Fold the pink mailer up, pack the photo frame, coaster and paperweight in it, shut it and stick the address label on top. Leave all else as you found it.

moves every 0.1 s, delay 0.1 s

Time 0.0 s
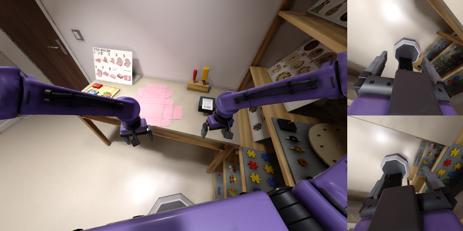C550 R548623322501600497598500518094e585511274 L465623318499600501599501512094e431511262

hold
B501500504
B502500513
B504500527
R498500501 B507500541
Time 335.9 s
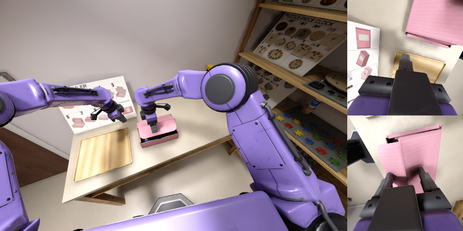C550 R474633341503600501468501595072e530536300 L433637355520597515533508406000e414537282

L530514533500505490500
L531519532500505491500
L530522531500505492500
L528524525501504493500
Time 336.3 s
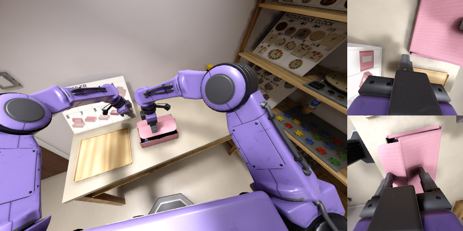C550 R474633341503600501468501595072e530536300 L443643367532594512528503404000e416552291

L526525519501502495500
L525526510
L525526504
L523525499
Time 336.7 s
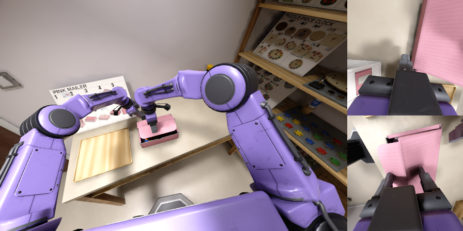C550 R474633341503600500468501595072e530536300 L452652371536592512526502403000e422564295

L519522497
L512514498
L506506499
hold
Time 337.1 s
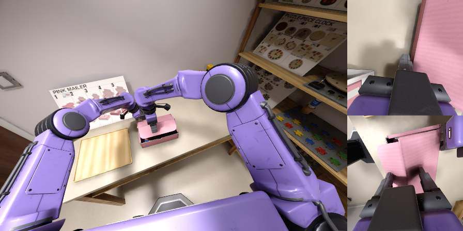C550 R474633341503600500468501595072e530536300 L457658371536592512526503403000e424567296

hold
hold
R500502502
R499503504501501500500
R498505506502501501500e501504504
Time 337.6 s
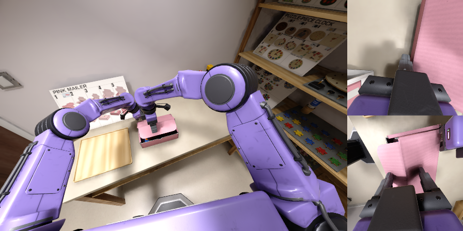C550 R474634342503600501469500595071e530536300 L457658371536592513526503403000e424567296

R498505506502501501500
R497505505503501501500e502504505
R497505504503500501500
R498505504503500501500
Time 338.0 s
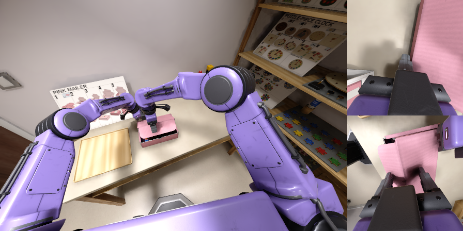C550 R473636343503600503469498595072e530538301 L457659371536592513526503403000e424567296

R498505504503500501500
R499506504503500501500
R499506505503500502500
R499506505503500502500
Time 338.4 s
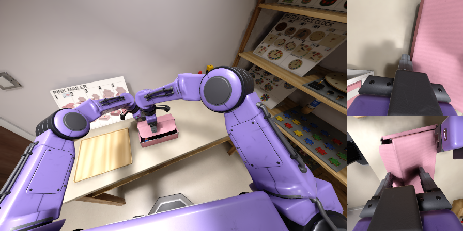C550 R473637344502600506469495595072e530539302 L457659371536592513526503403000e425567296

R498506505504501501500
R498505505504500501500
R498505505504500501495
R499505504503500501500
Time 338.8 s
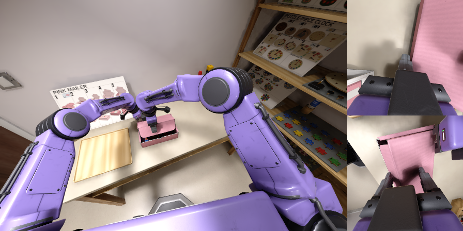C550 R473639346501600510469491595068e529539301 L457659371536592513526503403000e424567296

R499505502504500501500
R500505500505500502500e500497499
R500505499506500502500
R501506499506500502500e501496498
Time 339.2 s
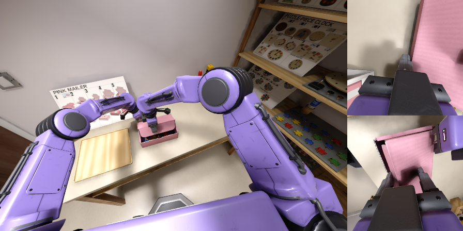C550 R473641346499599514470486594068e529538301 L457659371536592513526503403000e425567296

R500506498506500502500
R501506499506500502500e500496497
R501505499505500502500
R500504499504500501500
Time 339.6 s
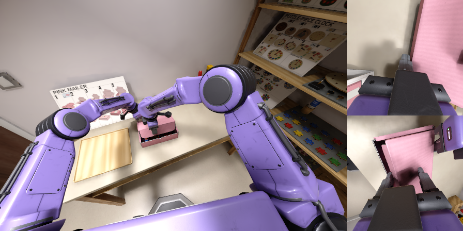C550 R473643345497598521470479593067e529536300 L457658371536592513526503403000e425567296

R500502500
hold
hold
Re503502503
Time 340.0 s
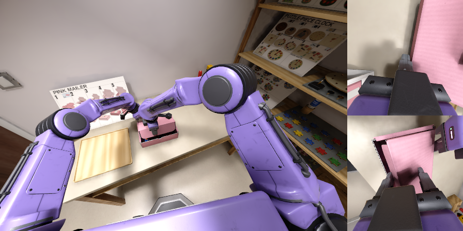C550 R473643345497597523470477593067e529536299 L457658371536592513526503403000e425567296

R499501501e510505510
Re518510516
Re523514520
Re526518521
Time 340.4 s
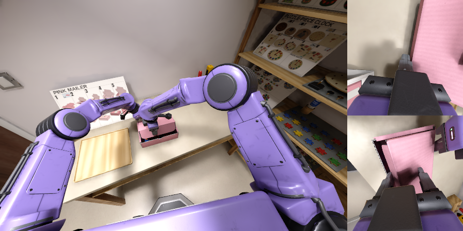C550 R473643344497597523470478593068e534539304 L457659371536592513526503403000e425567296

Re527521522
R500501502502500501500e522520517
R500503502503500502500
R500505501505500502500
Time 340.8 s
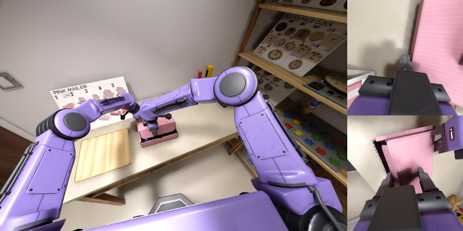C550 R473643345496597524470476592068e542545310 L457658371536592513526503403000e424567296

R500505500506500502500
R500506499506500502500
R499506499506500502500
R499506498506500502500
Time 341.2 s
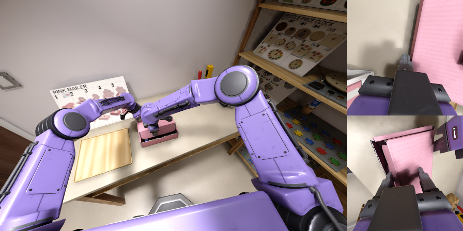C550 R473645344494595531471469590068e540543308 L457658371536592513526503403000e424567296

R499506498506500502500
R499506498505501502500e494497497
R499505499505500501505e497500500
R500504498500500500500
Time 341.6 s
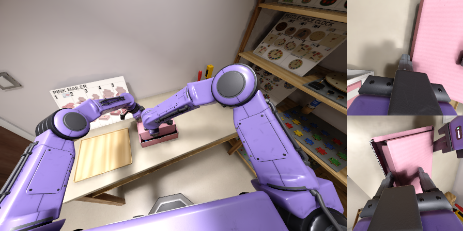C550 R473648344492593537472462588073e538542307 L457659371536592513526503403000e425567296

R502502497493500498507
R503500496488501496500
R503499495485500495508
R503499493484500495500
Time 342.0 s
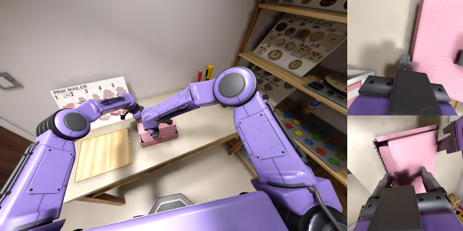C550 R473648342496596526471474592089e541546310 L457659370536592513526503403000e425567296

R503499493484500496505
R503501492484500495500
R502501494485500495500
R501503495489500497500
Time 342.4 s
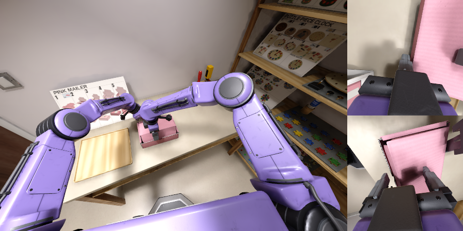C550 R474647340501600507470493595094e542551312 L457659370536592513526503403000e425567296

R501505496493500498500
R501507496
R501508497
R501508497
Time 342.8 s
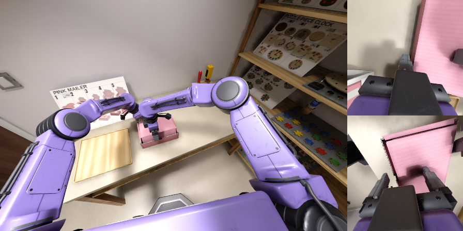C550 R475648339503600502470499595094e542554313 L457659370536592513526503403000e425567296

R501508498
R501508498
R501508498
hold
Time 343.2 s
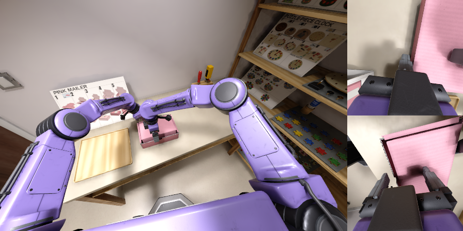C550 R475650339503600502470499595094e541555313 L457659370536592513526503403000e425567296

hold
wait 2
R501503499
R501504499
hold
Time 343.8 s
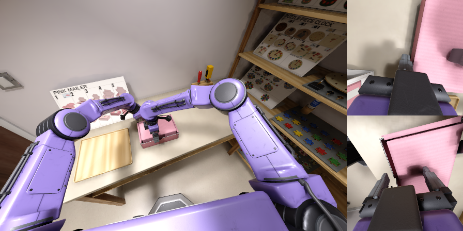C550 R475651339503600502469499595094e541555313 L457659370536592513526503403000e425567296

R500504499
R500504499
R500504499e500507502
R499504499
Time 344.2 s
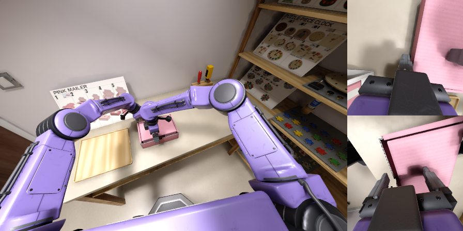C550 R475652339503600502470499595094e541556313 L457659370536592513526503403000e424567296

R499504499
hold
R499504499
R500504499
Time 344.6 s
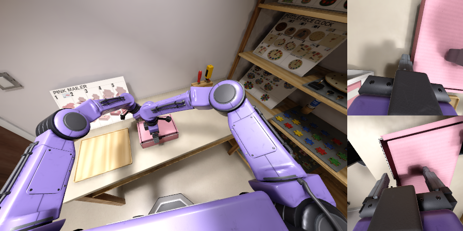C550 R474652339503600502470499595094e541557313 L457659370536592513526503403000e424567296

R500505499
hold
R500504499
hold
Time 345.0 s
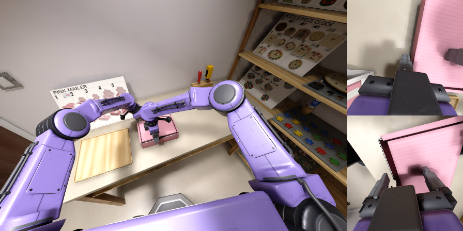C550 R475653339503600502470499595094e541557314 L457659371536592513526503403000e424567296

R500505499
R500506499
R500507499
R500501501500500500500
R500500500498500500500
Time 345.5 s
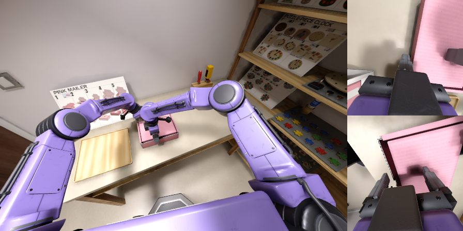C550 R474653339502600503470497595094e541557314 L457659371536592513526503403000e424567296

R500500500498500499500
hold
hold
hold
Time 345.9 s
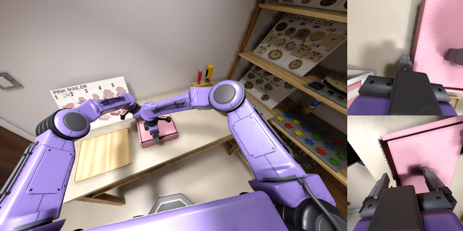C550 R475653339503600502470499595094e541557313 L457659370536592513526503403000e425567296

R500496499498499500500 L498492501
R500491499 L497483502
R500486499499500500500 L495475502
R500483499 L495472500500500501500
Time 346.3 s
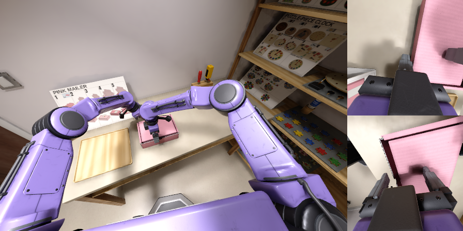C550 R475650338503600501469500595094e542556313 L456654371536592513526503403000e424564295

R502481499 L493470496499500504500
R505482499500500500497 L491470492498500506500
R509482499 L488472488497500507500
R511484498 L487473485497500507500
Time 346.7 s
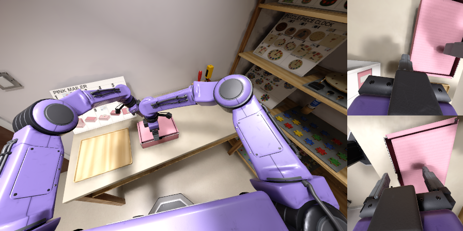C550 R476644338503600501470500595091e544551312 L453643369530595511526503404000e423554293

R511486498 L487477484497500506500
R510490497 L489482485498500505500
R507494498 L493489490
R503498499500500500503 L497495495499500502500
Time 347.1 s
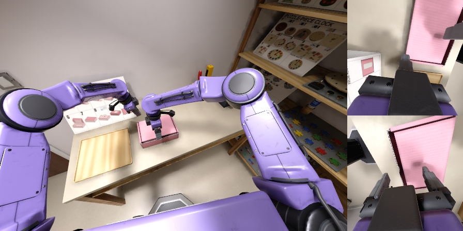C550 R480639337503600501470500595091e548547312 L449636364524597509526503403000e422545290

L499499499
R500500500500500500496 L500501500
hold
hold
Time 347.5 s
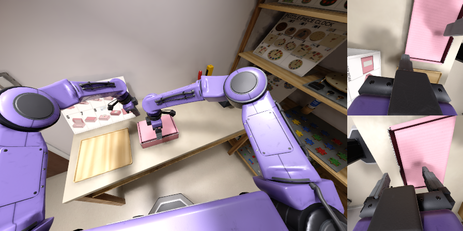C550 R480639337503600501470500595090e548547312 L449636363523597509526502403000e422544289

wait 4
L500499499
hold
hold
hold
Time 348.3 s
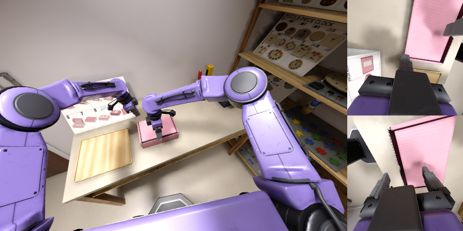C550 R480639337503600501470500595090e548547312 L449636363523597509526502403000e422544289

R503499501500503501500
R505498502500506503503e512500502
R508497503499508505500 L501500500
R508498502499509506494 L501500500
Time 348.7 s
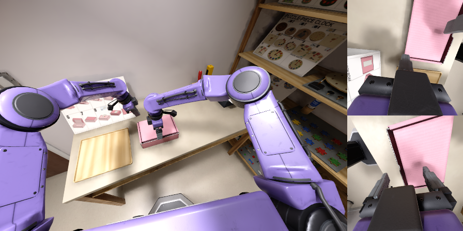C550 R482639338500600501475499597093e552547312 L449636363523597509526502403000e423544289

R508498503499510506500
R508497503500511506500
R509496504500512507500
R510496504499512507497
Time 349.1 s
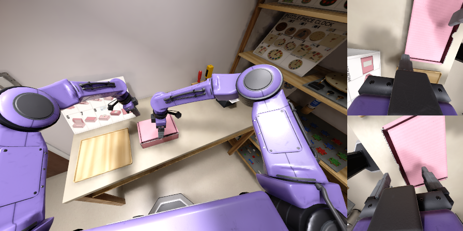C550 R484638339492600501489498599087e558545312 L449636363523597509526502403000e422544289

R512496505499513507507
R513497505499513508500
R513497505499514508500
R512497505499514508500
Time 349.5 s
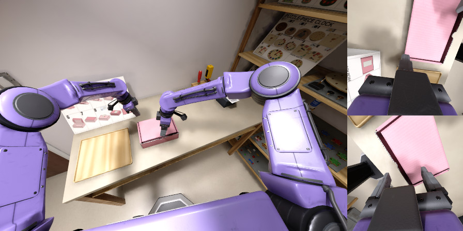C550 R488637340482598502506499600084e566543311 L449636363523597509526502403000e422544289

R512497506499514508500
R513496507499515509496
R515495507499516510500
R517496507499516509500e527498493
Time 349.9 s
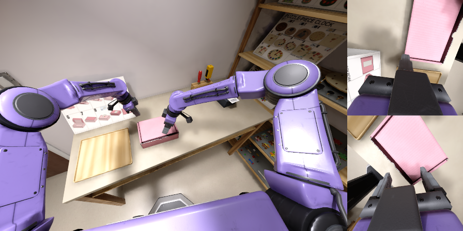C550 R493636343472596505525502597080e574541309 L449636363523597509526502403000e422544289

R518496507499516509500
R518497508499516510496
R518497510499517510500
R518498510499517510500
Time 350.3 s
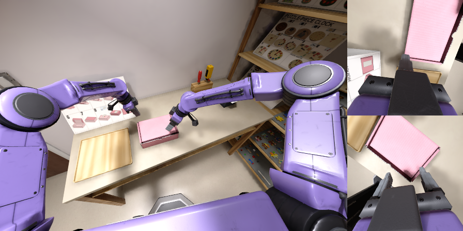C550 R499634346461592511544508589076e584541306 L449636363523597509526502403000e422544289

R519499511499517510500
R521499511499517511496
R522498512499518512500
R523498514499518512500
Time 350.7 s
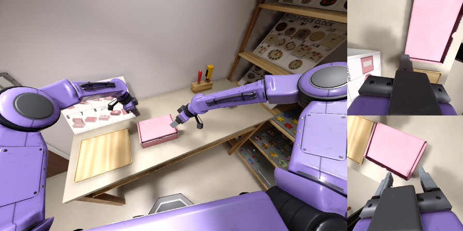C550 R506634350453586520562516577072e591540302 L449636363523597509526502403000e422544289

R524499514499518512500
R525501515499518512496
R526501516499518512500
R526501516499518512500
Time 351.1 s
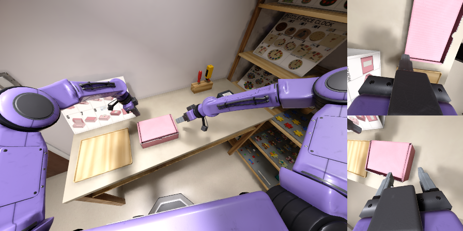C550 R515634355446578531574528561068e597540298 L449636363523597509526502403000e422544289

R527501517499518512500
R528502517499518512496
R530503518499519512500
R531503518500519512500e506500495
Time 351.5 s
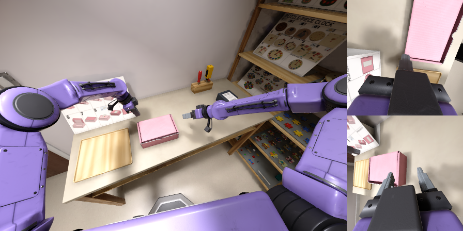C550 R525634362442570543581541542064e602541296 L449636363523597509526502403000e422544289

R531503517500519512500
R531503516499518512496
R532502515499518512500
R533502514500517513497
